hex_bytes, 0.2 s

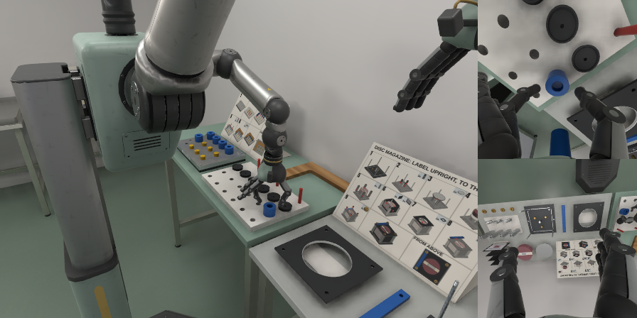R 313 123 399, 0 100 0, -50 0 87, 126, tips 0 -75 145, 23 74 147, 0 74 147, -23 74 147. L 110 566 822, 0 100 0, 97 0 -26, 55, tips 0 38 144, 23 -102 129, 0 -35 146, -23 -100 131. Base. Camera 622, 0 45 89, 100 -1 0

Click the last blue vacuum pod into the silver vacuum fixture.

8008008008008008000008008008008008008008008008008008008007F87F08948008008008FD800800800800800800800800800800800800800800800
